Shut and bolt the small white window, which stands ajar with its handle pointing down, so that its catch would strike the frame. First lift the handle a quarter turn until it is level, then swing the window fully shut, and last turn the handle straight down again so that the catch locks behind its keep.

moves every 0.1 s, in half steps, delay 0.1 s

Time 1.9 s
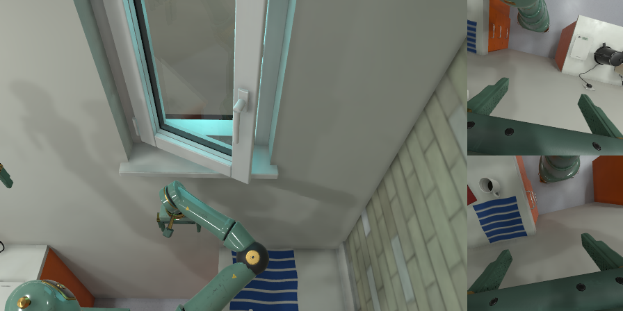C553 R457800395500600500400500500110e516757352 L338719386501600500400501500110e320704329

hold
R500494500 L501494498e503494499
R500480500e499474497 L501480498e503480497
R501464498e500454496 L501464498e505464498
R499450497e500446496 L499450497e509456499
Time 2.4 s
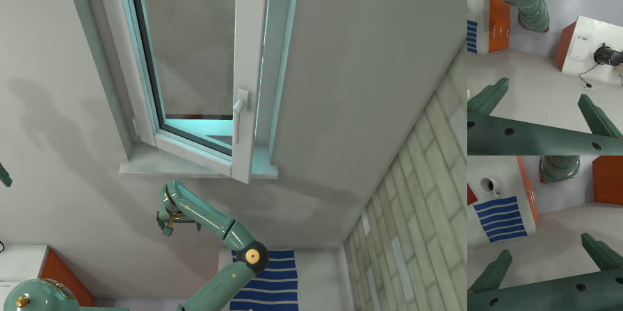C553 R458797395500600500400500500110e516755352 L339717386501600500400501500110e320703329

R499446497e497444497 L499444497e506454500
R500448500e499446497 L498446499e503454499
R500454500e499448497 L499454502e499456502
R500466500e501456498 L499464502e493458501
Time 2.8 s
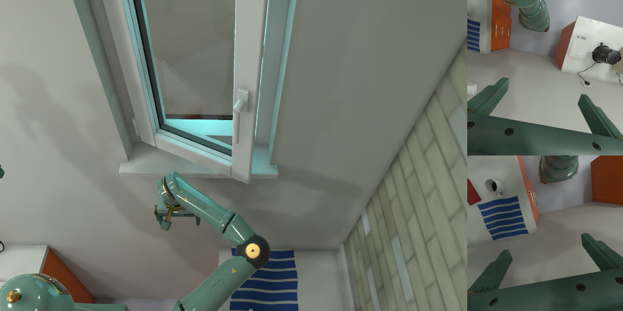C553 R458787395500600500400500500110e515744351 L338706386501600500400501500110e321693328

R500482500e500474500 L500482500e491474501
hold
hold
hold
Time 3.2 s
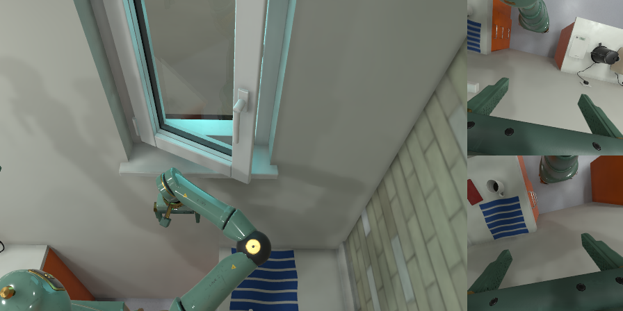C553 R457783395500600500400500500110e516738351 L338702386501600500400501500110e320687329

hold
R503486497504512500460
R509470495512528498460
R515450491520548497461
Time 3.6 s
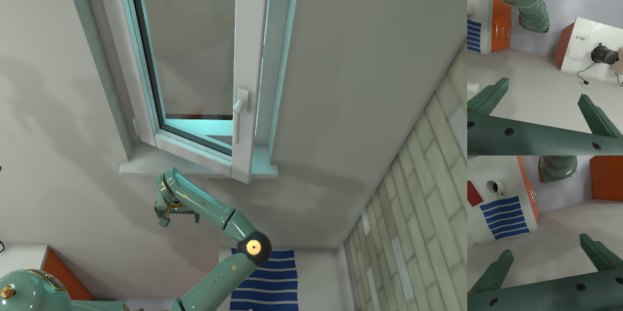C553 R458782395500600502400500506090e516737351 L338702386501600500400501500110e320687328

R520434489527566498500
R526418489533580503500
R532408489540590508500
R534402490544594514500 L500498500
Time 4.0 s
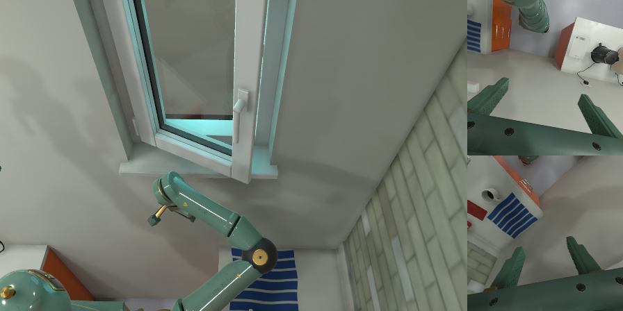C553 R463767393506597522416493553066e519733345 L338702386501600500400501500110e320687328

R533400492546592521500
R535400495547588528500
R536400495550586531500
R536400497551582538500
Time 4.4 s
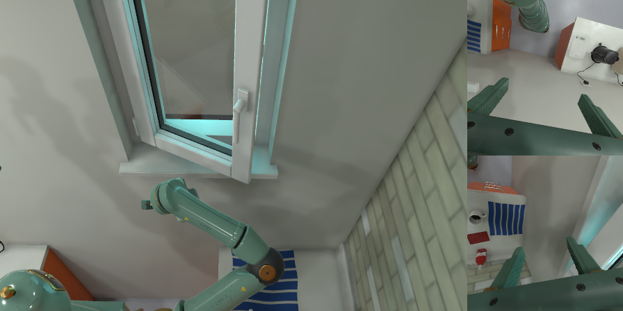C553 R470746391514587547468459585066e522729336 L338702386501600500400501500110e320687329

R537400500554578543500
R539398501556574549500e508488469
R540398501556570553500e506488470
R540398503558564558500e506490470
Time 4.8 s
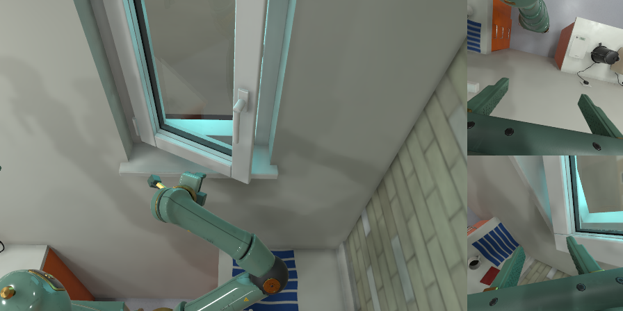C553 R478725391521569569532429562066e523726330 L338702386501600500400501500110e320687329

R542398504561560562500e505494476
R541398506562554566500
R540398508561546568500
R539404509559538567500e505502493
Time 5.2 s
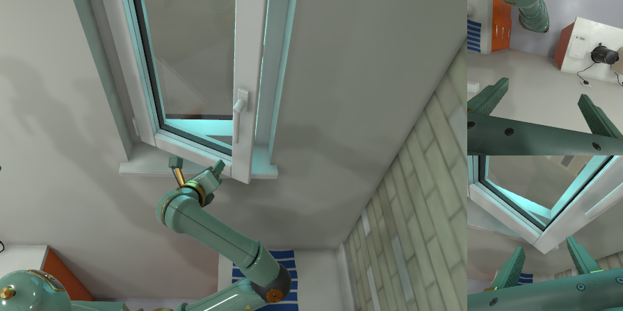C553 R486703392526546585580441508066e524725325 L338702386501600500400501500110e321687328

R537412509555530561500
R532424506547522554500
R526440506538516544500
R519456506528510533500e501502498
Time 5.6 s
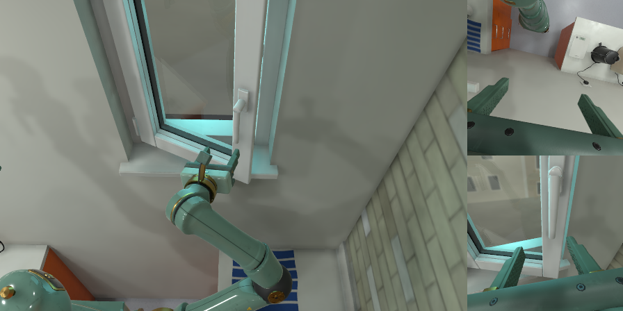C553 R494686393529525593595483475066e525725325 L338702386501600500400501500110e320687329

R513470505521506522500e500500494
R506482502513504512500
hold
hold
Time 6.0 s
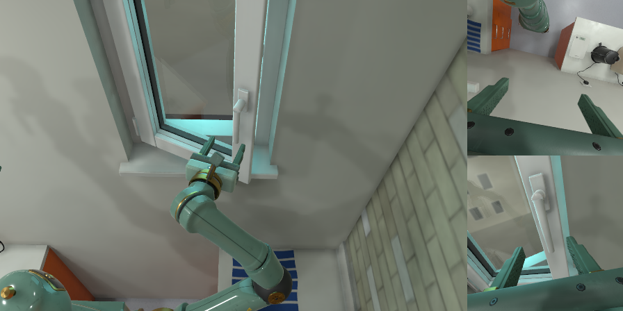C553 R496680394530517594595501470066e525725324 L339702386501600500400501500110e321687329

hold
R512506524
R523514550
R528518570
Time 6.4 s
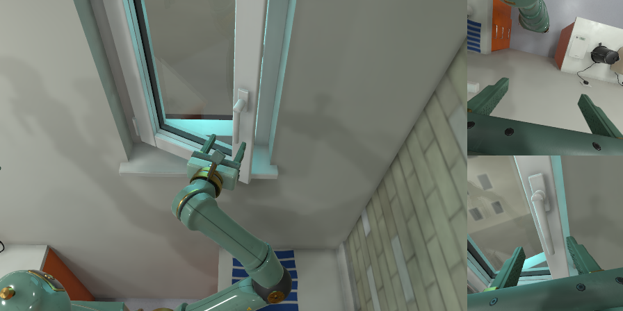C553 R497681397530517594595500470066e525726325 L338702386501600500400501500110e321687329

R528518574
R521514560
R513510538
R505502515
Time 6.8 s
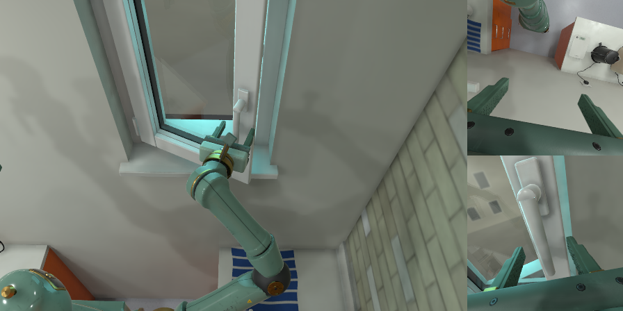C553 R503685411530518594595500470066e525729330 L339702386501600500400501500110e321687329

hold
R499498497
hold
R500500500500500500460
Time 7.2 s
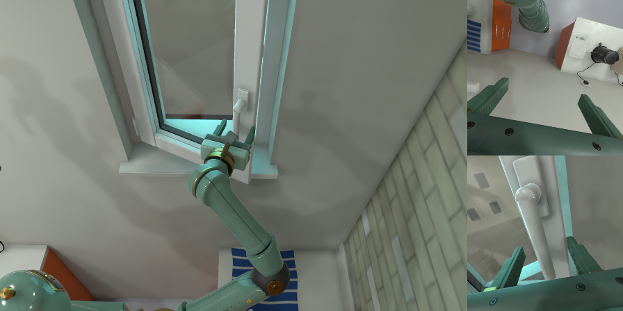C553 R503685412529517594595500470066e525730330 L338702386501600500400501500110e321687329

R500500500500500500460
R498500499500500500460
R499500497500500500472
hold
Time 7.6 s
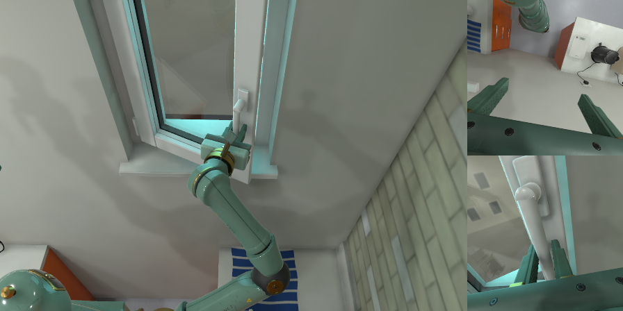C553 R503685413530517594595500470017e525730330 L338702386501600500400501500110e321687329

hold
R498498499501500503500
R492498503506500511500
R482496508513500527500
R464490515525500551500
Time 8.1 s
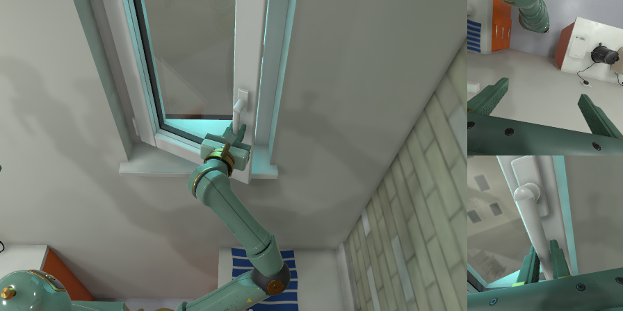C553 R503685413529516594595505470017e525730331 L339702386501600500400501500110e321687329

R447482524532500569500
R439470527539500579500e485500533
R439458527541498579500e483490526
R443448522541498579500e481482520
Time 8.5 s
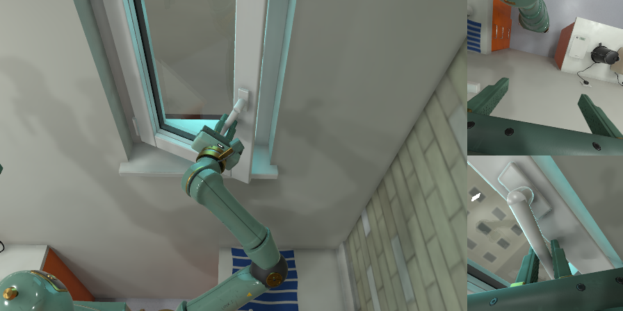C553 R495682417525508597580554475019e523731336 L339702386500600500400500500110e321687328

R453442515541498579500e480474513
R462434508543498580500e481468505
R470432505544498578500e481464499
R480434501541500570500e481468499
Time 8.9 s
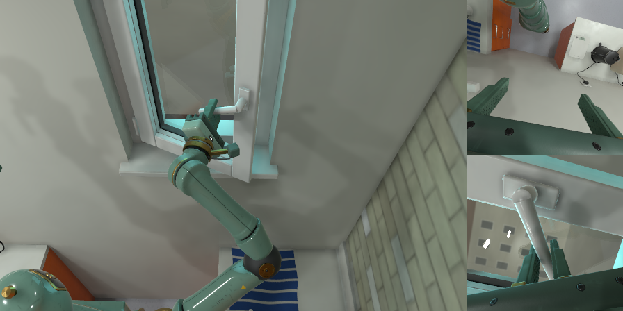C553 R488672421524495597537593496018e519726338 L339702386501600500400501500110e320687328

R492440499532500558500e482476501 L497500497
R500454504522496541500e488486504
R507468514513494527500e495494502
R518480531504490512500e499500502
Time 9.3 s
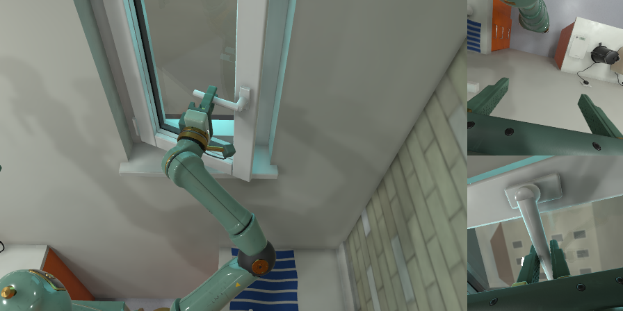C553 R487664423526488596501599512017e516721339 L339702386501600500400501500110e321687328

R524482547500486506500e496504509
R526484558495484502500e491506518
R525486562494484500500e483504526
R520488562494484498500e477502530
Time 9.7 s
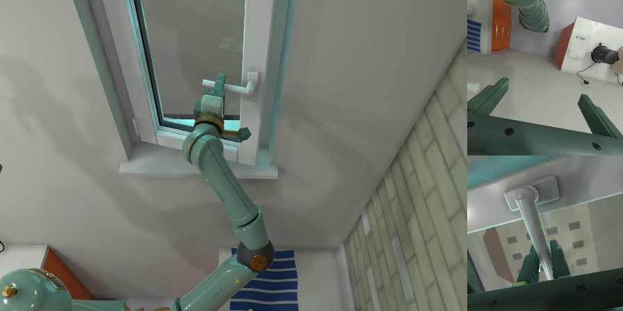C553 R492664435515494599497600507018e515722341 L339702386501600500400501500110e320687328

R518490561494486498500e473500530
R513490553496488500500e469496528
R511490541497490503500e469492522
R507490526499494502500
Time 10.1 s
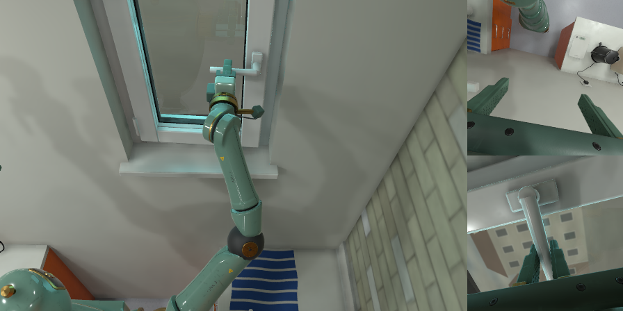C553 R495665449503499600498600501017e509721348 L338702386501600500400501500110e320687328

R506490513499498502500
R507490505501498503500
R507490509501498503500
R506490511501498503500
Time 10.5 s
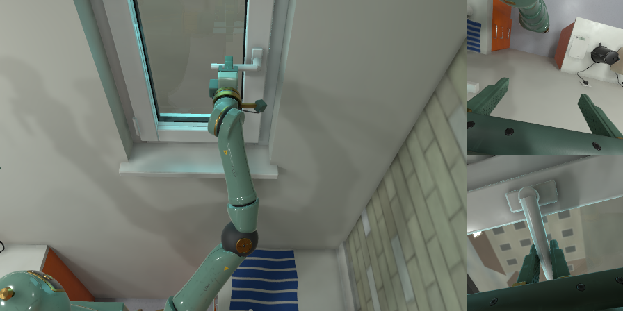C553 R495665451500500600498600500017e506720351 L338702385501600500400501500110e320687328

R507490514502498501500
hold
hold
hold
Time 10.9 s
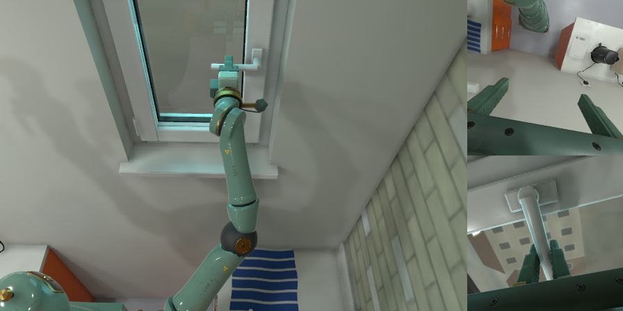C553 R495665451498501600498600499017e506720351 L338702385501600500400501500110e320687328

R506502513502502484500
R506514511502504464500
R509530510501504444500
R513548510498502430500
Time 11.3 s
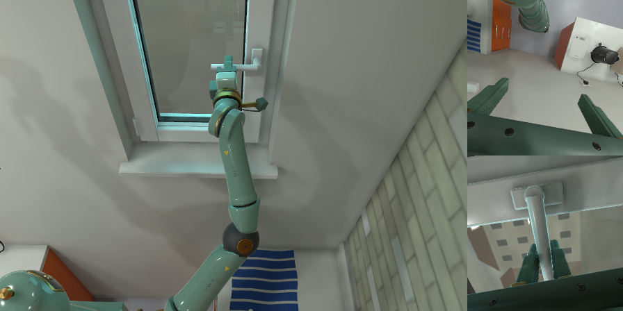C553 R495665451500499600512599501019e507721350 L338702386501600500400501500110e320687328

R522558509496502421500
R529560508494502418500
R540558508494502418500
R549554507494502418500
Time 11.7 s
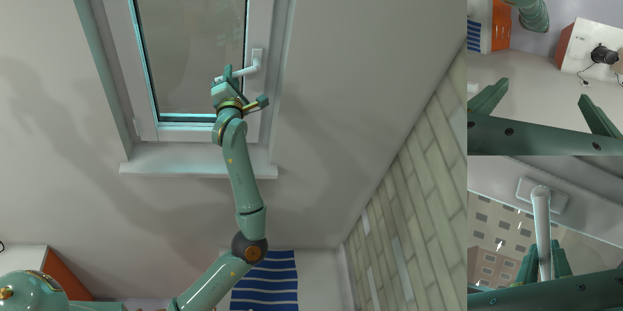C553 R498673451500498600561579502021e513725347 L337702385501600500400501500110e320687328

R555546507496502419500
R562540506496504419500
R569532506497504421500e516508481
R571524507498504426500e511504483
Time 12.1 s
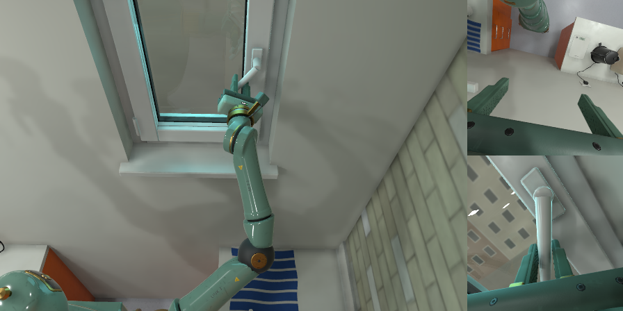C553 R504680452499499600594535501021e518729344 L337702385501600500400501500110e320687328

R567514505498504436500e506502490
R561506505498504445500e503500493
R550502505499502459500e500500494
R537506504499502470500e501500498
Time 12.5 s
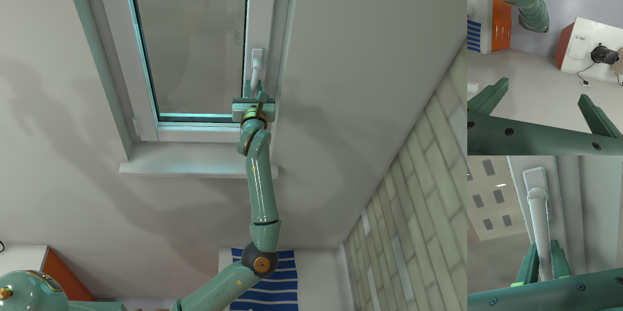C553 R513682452500500600600494500019e520730341 L338702386501600500400501500110e320687328

R526498504e498500499
hold
hold
hold
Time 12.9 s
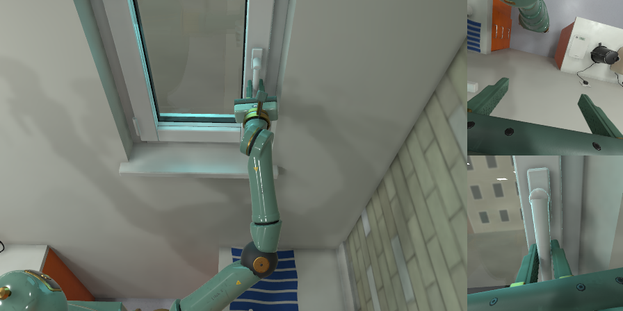C553 R514682452500500600599486500020e520730341 L337702386501600500400501500110e320687328

R526506504500502496535
hold
hold
hold
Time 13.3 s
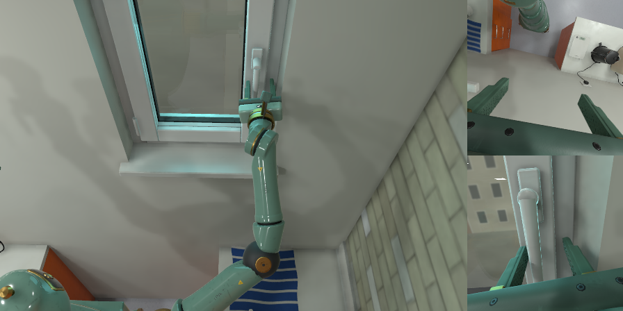C553 R518683452501500600599485499055e520730341 L339702386501600500400501501110e320687329

R491502496500500500500 L494500498
R485502479500500511500
R485502457501500520500
R488502433500500522500
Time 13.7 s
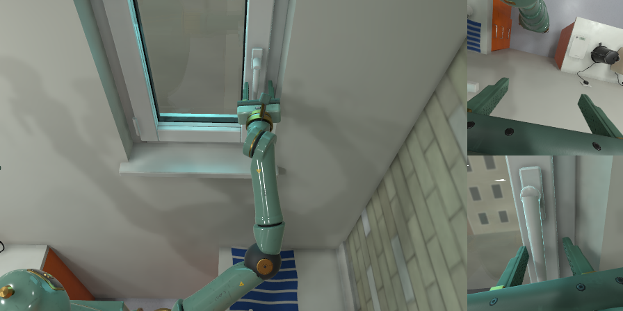C553 R516683450501500600599490499055e521730340 L338702386501600500400501500110e320687329

R493500415500500517500 L503498497
R494500407500500511500
R495498412
R495500431
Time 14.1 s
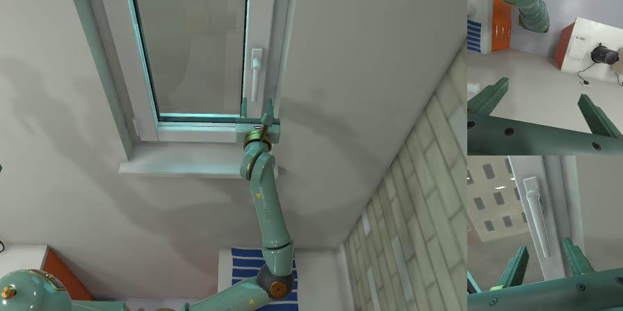C553 R515683432501499600600501499055e528735329 L339702386501600500400501500110e320687329

R496500455
R498500478
hold
hold
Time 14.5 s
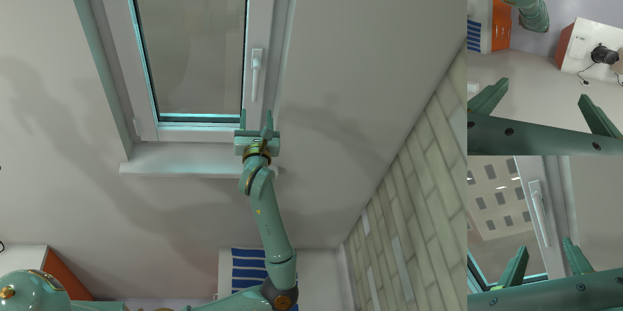C553 R514683424501500600600500499055e531738323 L338702386501600500400501500110e320687329

hold
hold
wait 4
R499498497
R499498497
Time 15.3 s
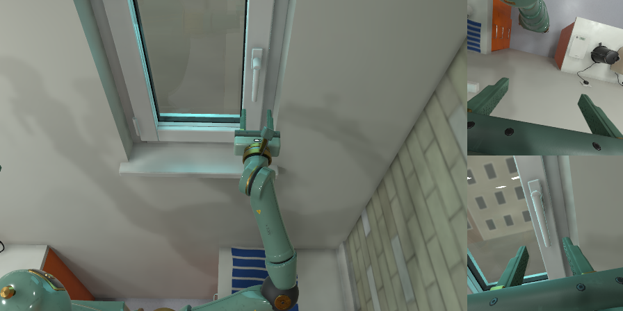C553 R514683424501500600600500499055e531738323 L338702386501600500400501500110e320687329

hold
hold
hold
hold
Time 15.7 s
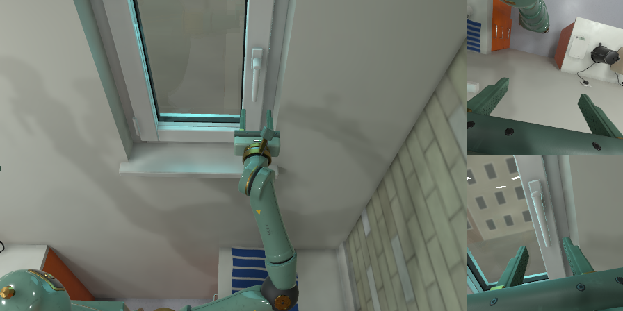C553 R514683424501500600600500499055e531738323 L338702386501600500400501500110e320687329

hold
hold
hold
hold
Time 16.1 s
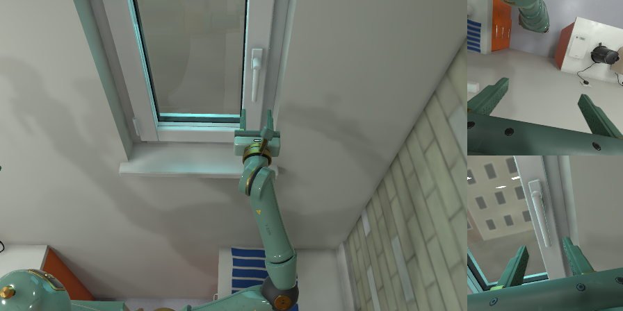C553 R514683424501500600600500499055e531738323 L338702386501600500400501500110e320687329

done
